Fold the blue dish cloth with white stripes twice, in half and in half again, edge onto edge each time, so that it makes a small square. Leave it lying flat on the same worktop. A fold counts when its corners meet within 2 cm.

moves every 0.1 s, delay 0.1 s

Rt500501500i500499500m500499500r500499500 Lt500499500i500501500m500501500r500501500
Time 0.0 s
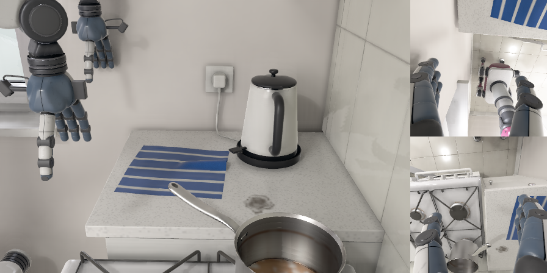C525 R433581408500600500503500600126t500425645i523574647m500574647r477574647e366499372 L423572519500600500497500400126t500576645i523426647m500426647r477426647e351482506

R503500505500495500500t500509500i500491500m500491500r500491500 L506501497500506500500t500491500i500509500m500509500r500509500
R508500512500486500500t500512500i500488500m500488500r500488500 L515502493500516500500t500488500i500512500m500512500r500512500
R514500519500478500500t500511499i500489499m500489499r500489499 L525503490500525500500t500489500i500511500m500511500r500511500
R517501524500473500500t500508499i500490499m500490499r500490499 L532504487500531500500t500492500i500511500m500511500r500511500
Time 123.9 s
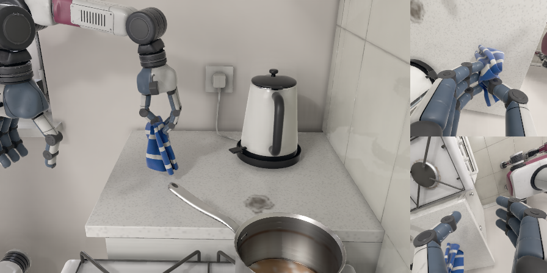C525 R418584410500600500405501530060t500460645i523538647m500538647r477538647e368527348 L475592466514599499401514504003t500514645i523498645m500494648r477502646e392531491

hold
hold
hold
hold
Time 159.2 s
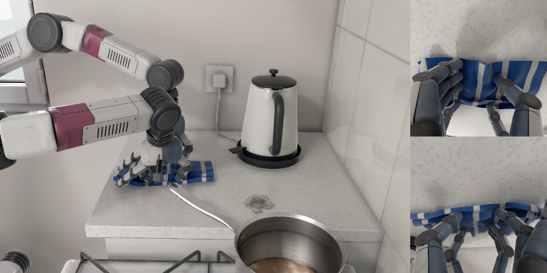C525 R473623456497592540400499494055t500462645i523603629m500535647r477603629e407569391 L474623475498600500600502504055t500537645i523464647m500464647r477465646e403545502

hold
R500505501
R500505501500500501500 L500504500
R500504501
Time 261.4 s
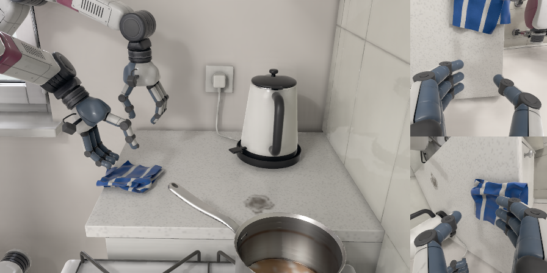C525 R448606458560579487423561516060t500460645i523538647m500537646r477538647e391529396 L458597497500600499402500521050t500535645i523467646m500467647r477467646e384517519

R478505493500493497500
R477508492500493497500
R479511492500493497500
R481515492500493497500
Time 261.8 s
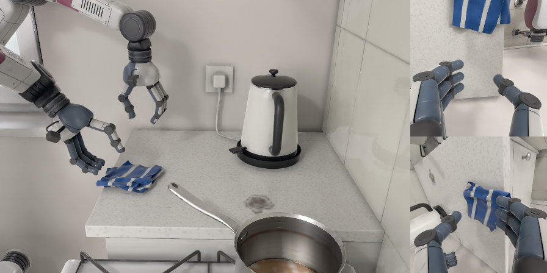C525 R439609456565576493424565508060t500460645i523538647m500537646r477538647e389526392 L458597497500600499402500521050t500535645i523467646m500467647r477467646e384517519

R486518493500494498500
R491520495499496499500
R498522497
R502521499500500500500
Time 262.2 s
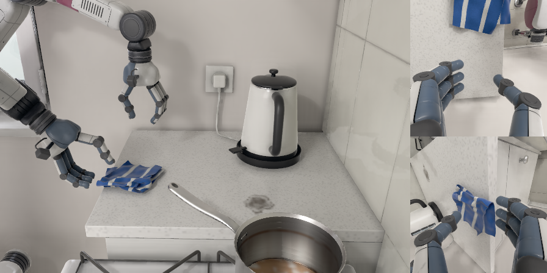C525 R434617453567574498426567502060t500460645i523538647m500537646r477538647e389527390 L458597496500600499402500521050t500535645i523467646m500467647r477467646e384517519

R505514500
R508506500
R511502499
R512501499
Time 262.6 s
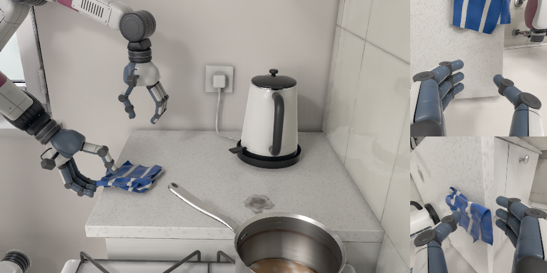C525 R436622453567574498426567503060t500460645i523538647m500537646r477538647e392531391 L457597497500600499402500521050t500535645i523467646m500467647r477467646e384517519

R510498500
R507495500
R504491500
R503490500
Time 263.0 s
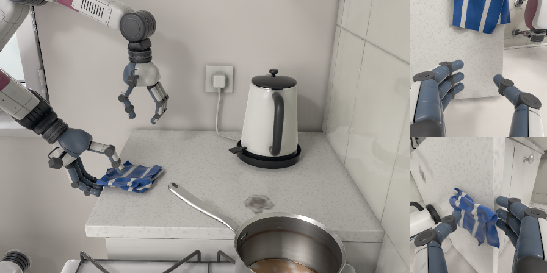C525 R440621453567574498426567503060t500460645i523538647m500537646r477538647e393531390 L458597497500600499402500521050t500535645i523467646m500467647r477467646e384517519

R502491500
R501494500
R500497500
R500499500
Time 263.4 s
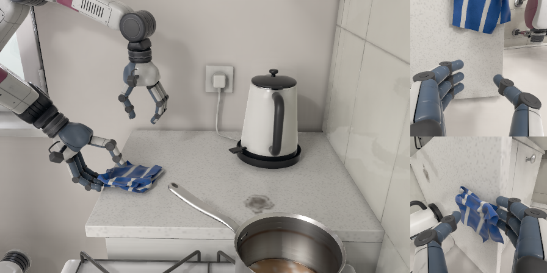C525 R441617453567574498426567503060t500460645i523538647m500537646r477538647e391530389 L458597497500600499402500521050t500535645i523467646m500467647r477467646e384517519

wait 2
R497503500t500509500i500492500m500492500r500491500
R494505500t500512500i500488500m500488500r500488500
R495504500t500512500i500488500m500488500r500488500
Rt500504499i500498500m500498500r500498499
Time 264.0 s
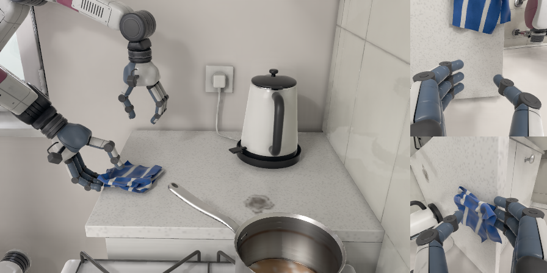C525 R440618453567574498426567503048t500466645i523532647m500532646r477532647e391530389 L458597497500600499402500521050t500535645i523467646m500467647r477467646e384517519

Rt500513497i500494499m500494499r500493499
Rt500503499i500499500m500499500r500498500
Rt500512497i500493499m500494499r500493499
Rt500499501i500498500m500498500r500499500
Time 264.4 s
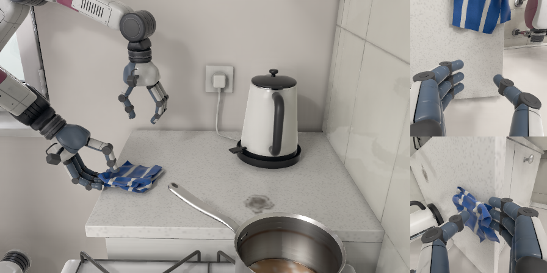C525 R439618453567574498426567503031t500476644i523525646m500525646r477524646e391530389 L458597497500600499402500521050t500535645i523467646m500467647r477467646e384517519

Rt500505499i500497499m500497499r500497499
Rt500496502i500500501m500500501r500501501
Rt500502502i500496501m500497501r500497501
R498502501t500502501m500497501r500496501
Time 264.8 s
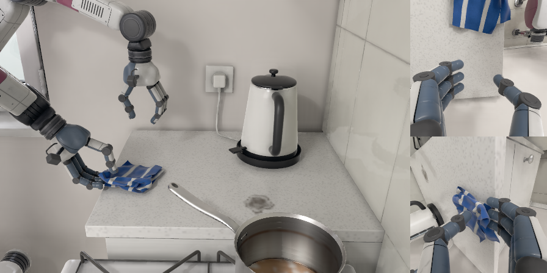C525 R439618453567574498426567503026t500479644i523522646m500522646r477522646e391530389 L458597497500600499402500521050t500535645i523467646m500467647r477467646e384517519

R496503501t500504500i500495500m500495500r500495500
R496503501t500505500i500494500m500495500r500494500
R496502501t500505500i500494500m500495500r500494500
Rt500505500i500494500m500495500r500494500
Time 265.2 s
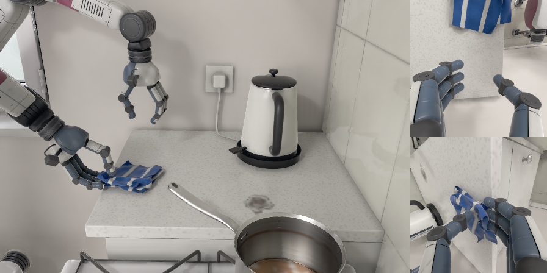C525 R438620453567574498426567503018t500482645i523516647m500517647r477516647e392530390 L458597497500600499402500521050t500535645i523467646m500467647r477467646e384517519

R499501500t500505500i500494500m500495500r500494500
Rt500505500i500494500m500495500r500494500
Rt500505500i500494500m500495500r500494500
Rt500505500i500494500m500495500r500494500
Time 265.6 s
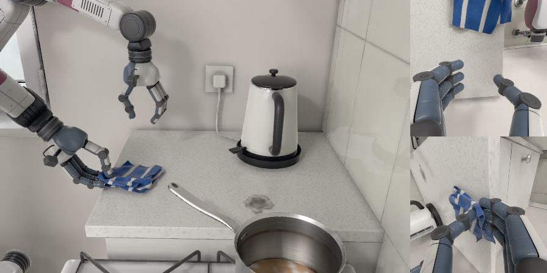C525 R437620454567574498426567503008t500487645i523510647m500512647r477510647e392530390 L458597497500600499402500521050t500535645i523467646m500467647r477467646e384517519

Rt500505500i500494500m500495500r500494500
Rt500505500i500494500m500494500r500494500
Rt500506499i500495499m500494499r500495499
Rt500507499m500492499
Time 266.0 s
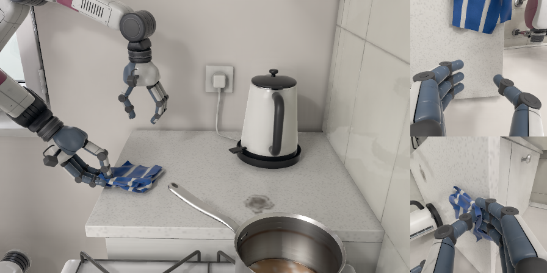C525 R437620454567574498426567503000t500491646i523503647m500509648r477504647e392530390 L458597497500600499402500521050t500535645i523467646m500467647r477467646e384517519

Rt500505498i500498499m500495498r500498499
Rt500509496i500496499m500493497r500496499
Rt500513494i500495498m500490496r500494498
Rt500513494
hold
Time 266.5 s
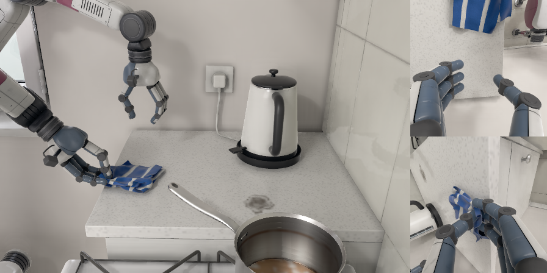C525 R437620454567574498426567503000t500492646i523499646m500509648r477499646e392530390 L458597497500600499402500521050t500535645i523467646m500467647r477467646e384517519

hold
hold
hold
R501495500500501501500
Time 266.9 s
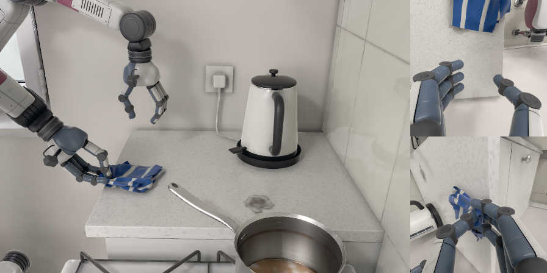C525 R437620454567574498426567503000t500492646i523496645m500510649r477495645e392530390 L458597497500600499402500521050t500535645i523467646m500467647r477467646e384517519

R502489500500501503500
R502484501500502505500
R503482500500503506500
R507481499500504507500
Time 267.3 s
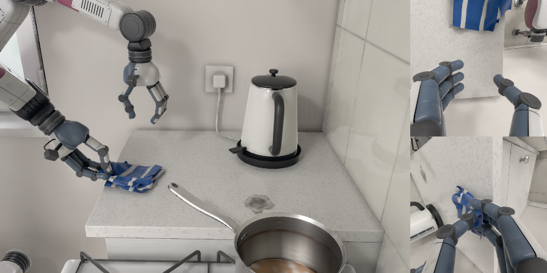C525 R438616454564577497423564504000t500492646i523496645m500510649r477495645e390529389 L458597496500600499402500521050t500535645i523467646m500467647r477467646e384517519

R511480498500505508500
R514479497501505508500
R516480496501505508500
R518482495502505509500
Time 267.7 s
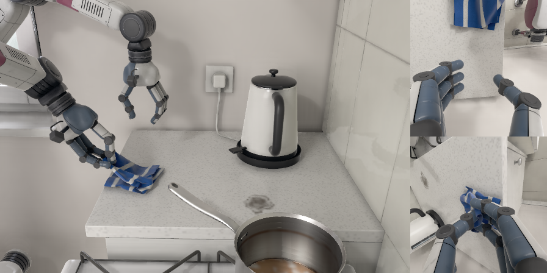C525 R441609453556583493418556509000t500493646i523496645m500510649r477495645e389527386 L458597497500600499402500521050t500535645i523467646m500467647r477467646e384517519

R520484495502506510500
R523485495502506510500
R523487495501505509500
R519490495501504507500
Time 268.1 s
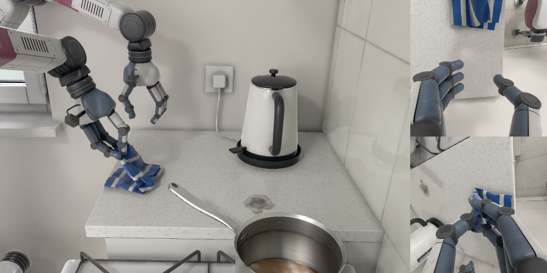C525 R450600450542591492411542518000t500493646i523496645m500510649r477495645e391530386 L458597496500600499402500521050t500535645i523467646m500467647r477467646e384517519

R513493496501503505500
R507496498
hold
hold
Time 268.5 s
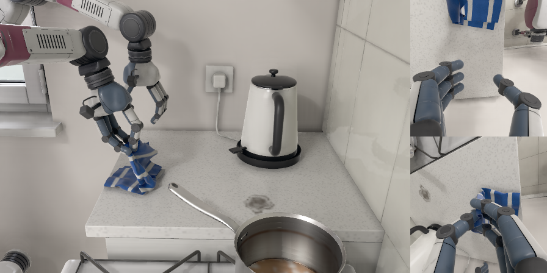C525 R455597449533594492409534523000t500493646i523496645m500510649r477495645e393533387 L458597496500600499402500521050t500535645i523467646m500467647r477467646e384517519

hold
R500500499500500500500
hold
R500500500
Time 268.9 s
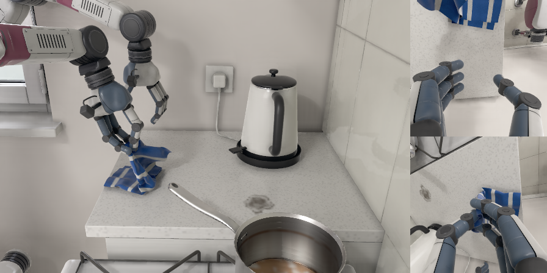C525 R456597449534594492409535523000t500493646i523496645m500510649r477495645e393533387 L458597497500600499402500521050t500535645i523467646m500467647r477467646e384517519

hold
hold
hold
hold
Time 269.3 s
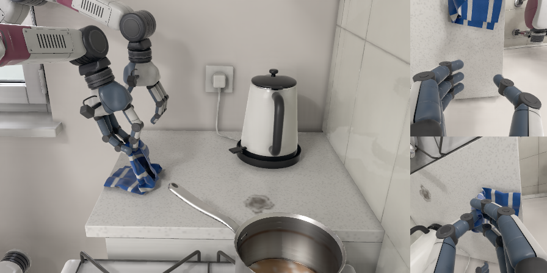C525 R456597449534594492409535523000t500493646i523496645m500510649r477495645e393533387 L458597497500600499402500521050t500535645i523467646m500467647r477467646e384517519

hold
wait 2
R506500499502501502500
R513500497505503503500
R518501495507505504500
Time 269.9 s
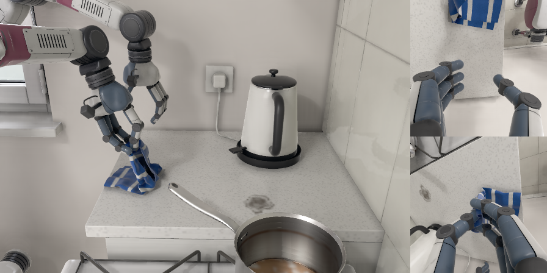C525 R456597449533594492409534523000t500493646i523496645m500510649r477495645e394534387 L457597497500600499402500521050t500535645i523467646m500467647r477467646e384517519

R521501494508506505500m500488495
R522501495509506505500
R523502495509506504500
R523506495508506503500
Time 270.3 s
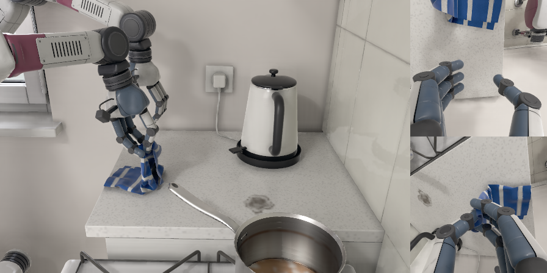C525 R465598447526597501409524534000t500493646i523496645m500510649r477495645e397539386 L458597497500600499402500521050t500535645i523467646m500467647r477467646e384517519

R524510496508506503500
R524514497508507503500
R524517496508507503500
R519516497507505502500
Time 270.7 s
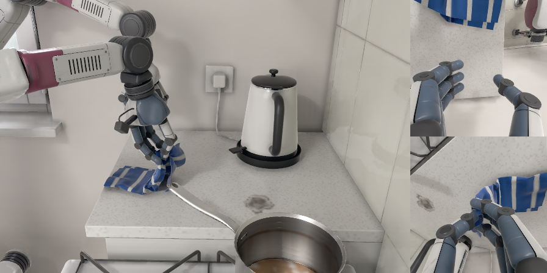C525 R475601445521597510412514545000t500494645i523496645m500511649r477495645e401547388 L458597497500600499402500521050t500535645i523467646m500467647r477467646e384517519

R513512497505503501500
R507506499
hold
hold
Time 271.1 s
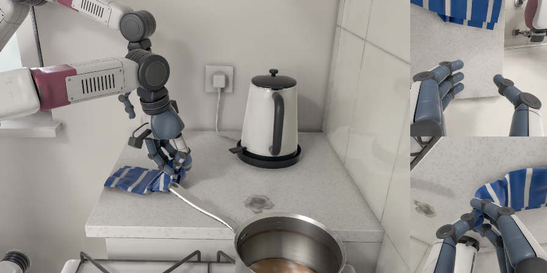C525 R481606444519597517414508550000t500494645i523496645m500511649r477495645e404553390 L458597496500600499402500521050t500535645i523467646m500467647r477467646e384517519

hold
hold
L499504490t500497500i500503500m500503500r500503500
L497507478500501500500t500495500i500505500m500505500r500505500
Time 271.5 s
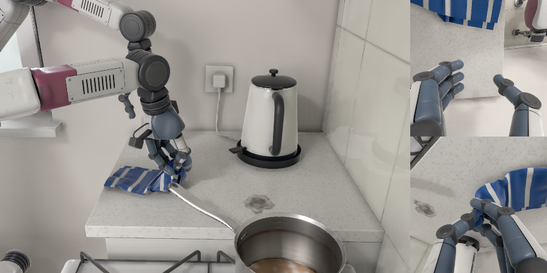C525 R481607444519597517414509550000t500494645i523496645m500511649r477495645e404553390 L458597496500600499402500521050t500535645i523467646m500467647r477467646e384517519

L495511469501502500500m500505500
L495513465500503500500t500495500i500505500m500505500r500505500
L495515464500503500500t500499500i500501500m500501500r500501500
L495516465500503500500t500492498i500504499m500504499r500504499
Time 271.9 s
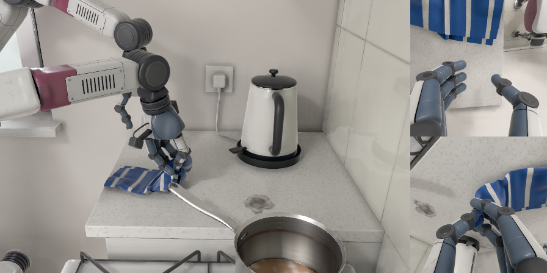C525 R481607444519597517414509550000t500494645i523496645m500511649r477495645e404553390 L456602485500600500403500524041t500531645i523471646m500472647r477472646e385518512

L496517467500502500500t500497500i500502500m500502500r500502500
L497517471500502500500t500494499i500503500m500504500r500503500
L497518475500502501500t500501501i500501501m500500501r500500501
L498518477500502501500m500499500
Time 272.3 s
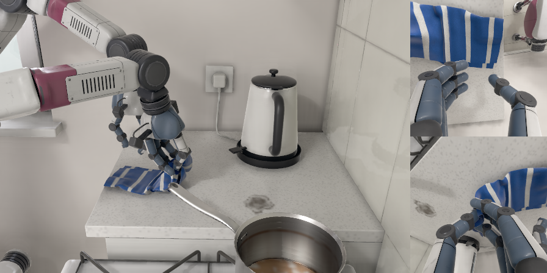C525 R481607444519597517414509550000t500494645i523496645m500511649r477495645e404553390 L454608472500600501404500527034t500526644i523474646m500475646r477474646e387521503

L498519480500502500500m500499500
L498518484500502500500
L499516490
L500514495
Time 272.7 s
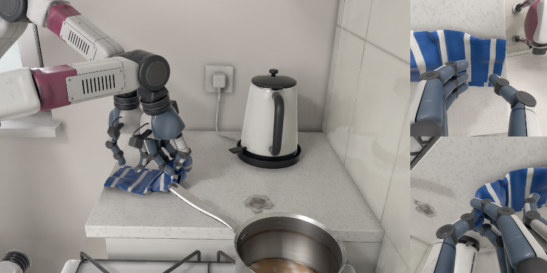C525 R481607444519597517414509550000t500494645i523496645m500511649r477495645e404553390 L453617462499600501405499530035t500527645i523475647m500475647r477474647e390526497

L500512499
L500509500
L500505500
hold
